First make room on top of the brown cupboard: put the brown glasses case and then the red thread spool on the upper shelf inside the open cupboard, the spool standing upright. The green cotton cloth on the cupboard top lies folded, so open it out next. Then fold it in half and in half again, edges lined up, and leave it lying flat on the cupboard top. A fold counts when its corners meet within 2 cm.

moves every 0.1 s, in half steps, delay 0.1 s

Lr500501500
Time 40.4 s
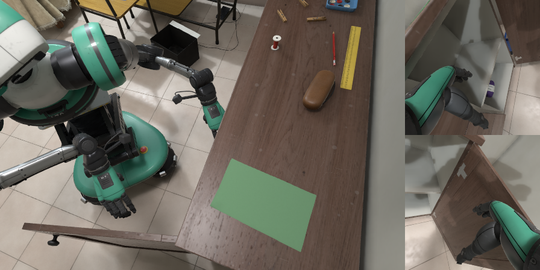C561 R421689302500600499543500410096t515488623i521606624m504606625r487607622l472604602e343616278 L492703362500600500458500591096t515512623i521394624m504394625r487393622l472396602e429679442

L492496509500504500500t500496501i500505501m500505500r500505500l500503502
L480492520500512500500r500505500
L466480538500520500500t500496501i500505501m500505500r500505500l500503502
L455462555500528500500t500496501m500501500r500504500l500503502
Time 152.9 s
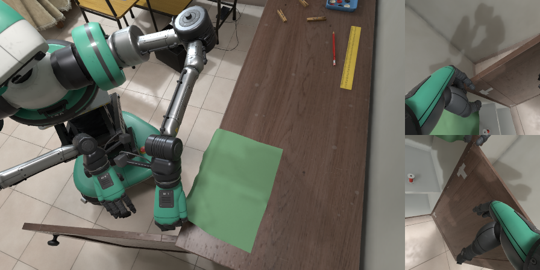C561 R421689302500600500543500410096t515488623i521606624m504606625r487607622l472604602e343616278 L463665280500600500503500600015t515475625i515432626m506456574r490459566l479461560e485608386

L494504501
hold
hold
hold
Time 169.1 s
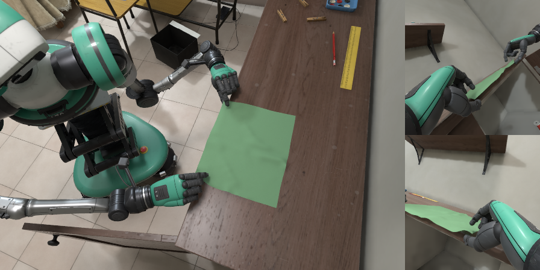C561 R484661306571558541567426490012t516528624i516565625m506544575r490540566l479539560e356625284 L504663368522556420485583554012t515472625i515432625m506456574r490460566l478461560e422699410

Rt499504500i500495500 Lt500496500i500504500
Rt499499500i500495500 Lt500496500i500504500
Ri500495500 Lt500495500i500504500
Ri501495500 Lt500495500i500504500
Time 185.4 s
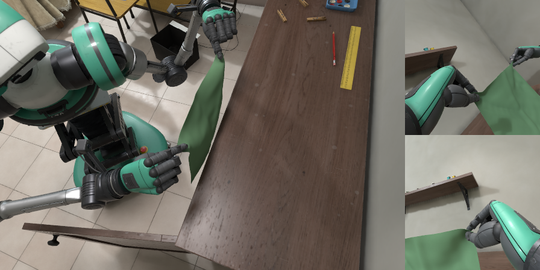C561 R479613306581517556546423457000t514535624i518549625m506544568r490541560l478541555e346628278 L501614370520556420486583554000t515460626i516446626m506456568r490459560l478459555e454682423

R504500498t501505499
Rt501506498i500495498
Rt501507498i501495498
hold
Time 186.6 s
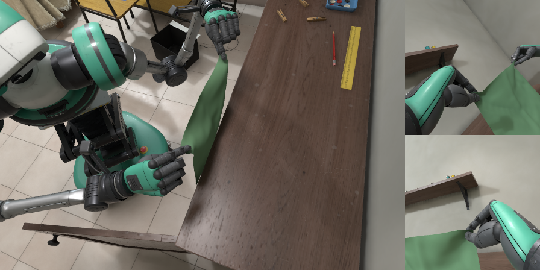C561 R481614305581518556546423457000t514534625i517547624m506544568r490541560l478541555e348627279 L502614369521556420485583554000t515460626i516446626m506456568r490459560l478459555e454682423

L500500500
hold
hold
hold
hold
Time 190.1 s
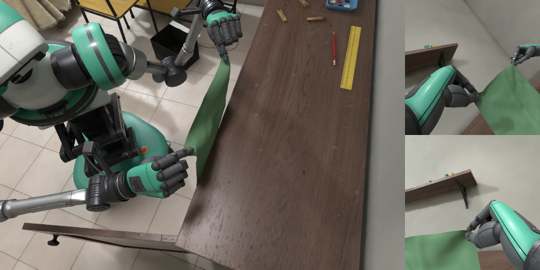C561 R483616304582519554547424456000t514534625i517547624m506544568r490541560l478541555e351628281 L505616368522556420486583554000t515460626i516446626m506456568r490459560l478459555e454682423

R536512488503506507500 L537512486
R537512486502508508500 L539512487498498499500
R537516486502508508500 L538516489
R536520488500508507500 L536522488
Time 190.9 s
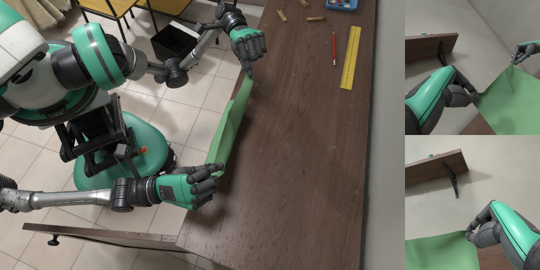C561 R499625298584527546551431449000t514534625i517547624m506544568r490541560l478541555e364630290 L521626362522556420486583554000t515460626i516446626m506456568r490459560l478459555e455682420

R525540490502508508500 L524542492
R522542492502508508500 L522542492
R518536495503506507500 L518536495
R512526496501504506500 L512526496
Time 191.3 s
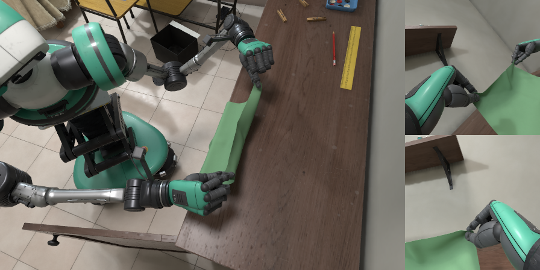C561 R504633297585532542552434445000t514534625i517547624m506544568r490541560l478541555e367633294 L526634360522555420486583553000t515460626i516446626m506456568r490459560l478459555e454684418

R507514497 L506514499
R501504498500502500500
hold
hold
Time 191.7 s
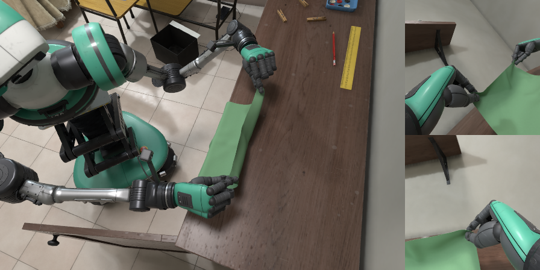C561 R506637296585533541552436444000t514534625i517547624m506544568r490541560l478541555e369635296 L527637360522555420486583553000t515460626i516446626m506456568r490459560l478459555e453685417

hold
hold
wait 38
R502488501 L500488500502500501500e505490510
R503478499498498499500 L501476498
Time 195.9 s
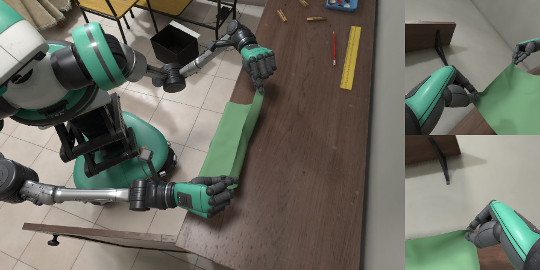C561 R506637296585533540552436443000t514534625i517547624m506544568r490541560l478541555e369635295 L527637360522555420486583554000t515460626i516446626m506456568r490459560l478459555e453685417

R502470501 L503470499
R503470499499498497500 L503472499
R503474499 L501472498
R503476499499498497500 L501476498
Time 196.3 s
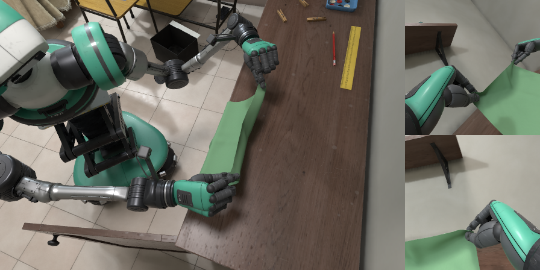C561 R507631296585533541552435445000t514534625i517547624m506544568r490541560l478541555e370631296 L528631360522556420485583554000t515460626i516446626m506456568r490459560l478459555e456682419

R500484500 L501486498
hold
hold
hold
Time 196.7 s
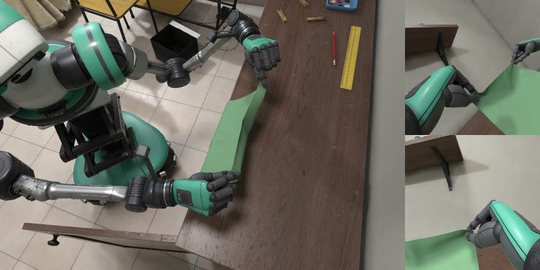C561 R507629296585532542552434445000t514534625i517547624m506544568r490541560l478541555e371628297 L528629359522556420485583554000t515460626i516446626m506456568r490459560l478459555e458680419

L499498502
hold
hold
hold
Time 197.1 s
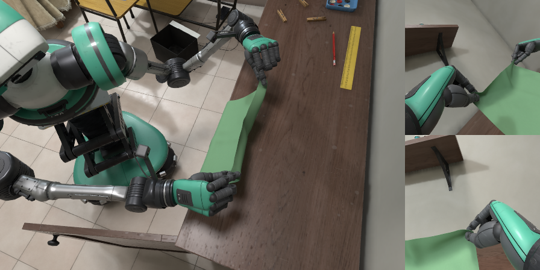C561 R507629296585532542552434445000t514534625i517547624m506544568r490541560l478541555e371628297 L528629359522556420485583554000t515460626i516446626m506456568r490459560l478459555e458680419

hold
hold
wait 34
R500492500 L500492500
R500482500 L502484501
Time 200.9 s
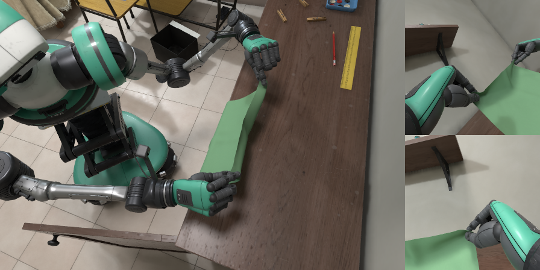C561 R507629296585532542552434445000t514534625i517547624m506544568r490541560l478541555e371628297 L528628359522556420485583554000t515460626i516446626m506456568r490459560l478459555e458680419

R499478502 L502478501
R499476502 L502476501
R500478500 L502480501
R500482500502500501500 L500484500
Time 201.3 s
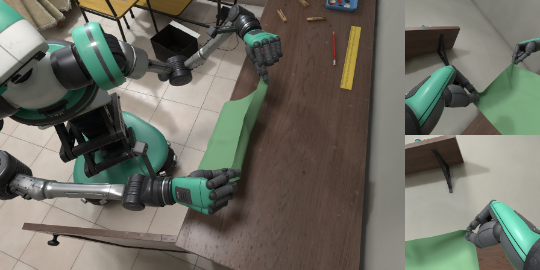C561 R507624296585532542552434445000t514534625i517547624m506544568r490541560l478541555e371626297 L529624359522556420485583554000t515460626i516446626m506456568r490459560l478459555e461678420

R500490500 L500490500
R500494500
hold
hold
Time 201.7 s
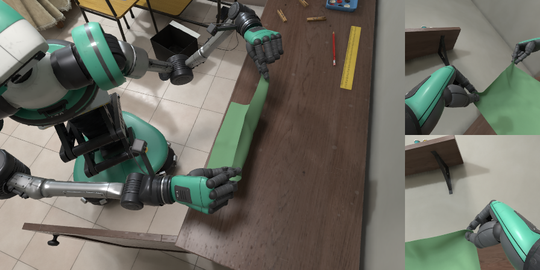C561 R507623296585532542552435445000t514534625i517547624m506544568r490541560l478541555e371625297 L529623359522556420485583554000t515460626i516446626m506456568r490459560l478459555e462677420

hold
hold
hold
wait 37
R500514500 L499514502
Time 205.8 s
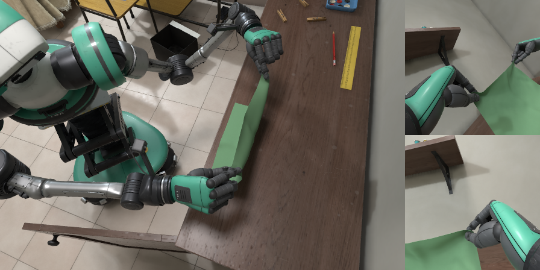C561 R507623296585532542552435445000t515534625i517547624m506544568r490541560l478541555e371625297 L529623359522556420485583554000t515460626i516446626m506456568r490459560l478459555e461677420

R498532499 L499530502
R498546499499500502500e499528497 L500544500
R497552498e499530497 L498552499499502502500
R498552499499498502500e502528501 L498554499
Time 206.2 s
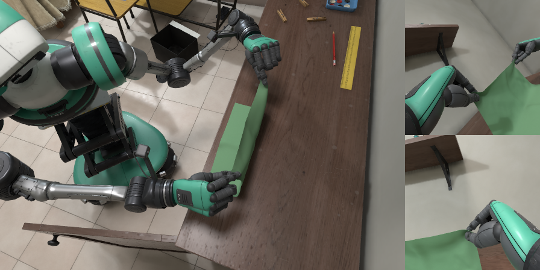C561 R507630296585533542552435445000t515534625i517547624m506544568r490541560l478541555e371628297 L529630359522556420485583554000t515460626i516446626m506456568r490459560l478459555e459680419

R498550499496498502500e502526504 L497550501
R497550501493498503500e503524507 L497548501
R496544502492496502500e501518506 L496546502
R491542503488494504500e497514498 L490544505504500500500
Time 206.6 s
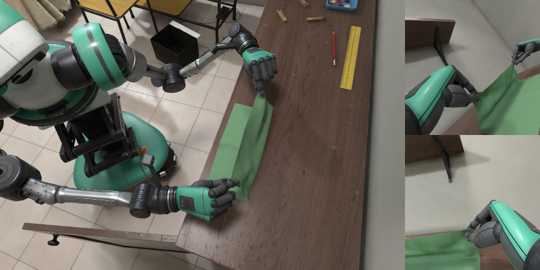C561 R506641295584535542554434448000t515534625i517547624m506544568r490541560l478541555e371634297 L528641359521556420485583554000t515460626i516446626m506456568r490459560l478459555e453685417

R485540505484494506500e489512488 L482540505506500502500
R478528508480492506500e481504478 L476530508508500503500
R472524513477490507500 L471526512509500504500
R471522512477490507500 L468524513511500502500
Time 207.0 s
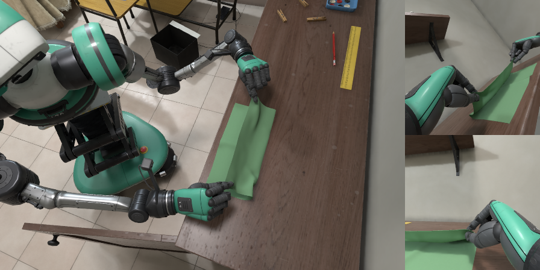C561 R503649297580544541559430460000t515534625i517547624m506544568r490541560l478541555e369637295 L524650361520560422484580557000t515460626i516446626m506456568r490459560l478459555e447689418

R471518512478492505500 L469520511509500501500
R471518512480492506500 L470520509508500503500
R472518510482492505500 L470516509508502503500
R477512509485494505500 L476512508506502502500
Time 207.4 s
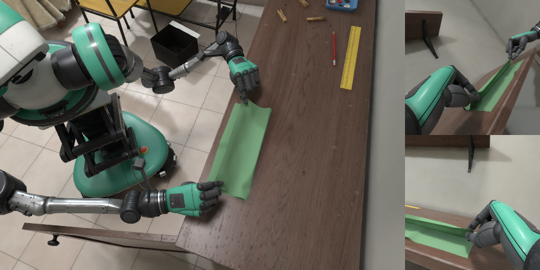C561 R496654299576553538564427475000t515534625i517547624m506544568r490541560l478541555e363636289 L517655363520565427483576563000t515460626i516446626m506456568r490459560l478459555e440691420

R484508506489494502500 L484508506503500502500
R491502503
R496500502499498502500 L499502502
L500500500
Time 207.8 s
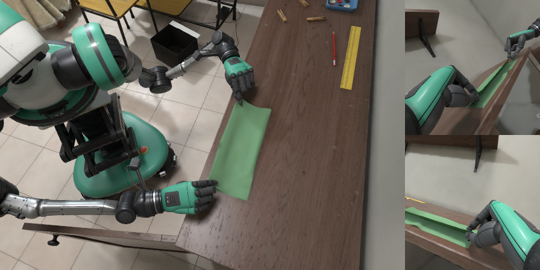C561 R493656300574557537566427482000t514534625i517547624m506544568r490541560l478541555e360634287 L515656365519567428482574564000t515460626i516446626m506456568r490459560l478459555e437691421

hold
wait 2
R500498500
R500496500
hold
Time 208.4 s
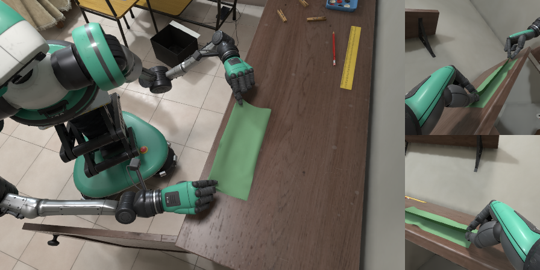C561 R493656300573557537566427482000t514534625i517547624m506544568r490541560l478541555e360633287 L515656364519567428482574564000t515460626i516446626m506456568r490459560l478459555e437691421

hold
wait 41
R496504502500502500500 L496504502501500498500
R493510503 L492510505
R492512502 L491512503
